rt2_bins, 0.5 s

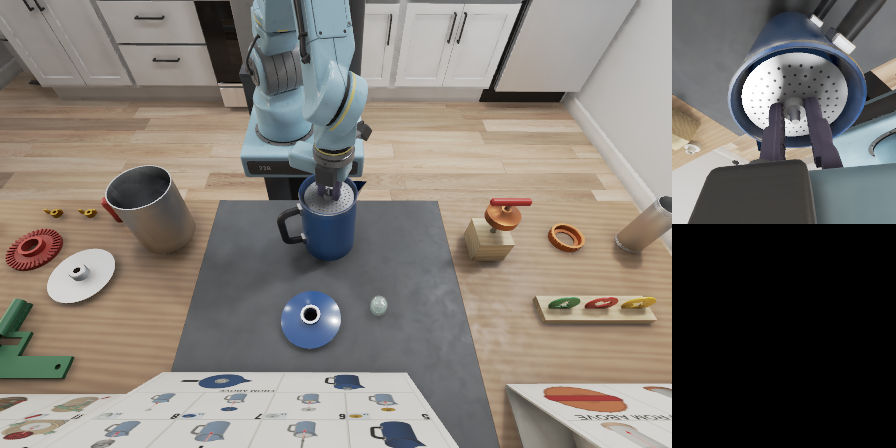R 414 135 159, 0 0 -100, -39 -92 0, 19. Camera 844 136 615, -61 1 -79, 0 100 1

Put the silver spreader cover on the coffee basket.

0 128 128 128 128 128 128 96
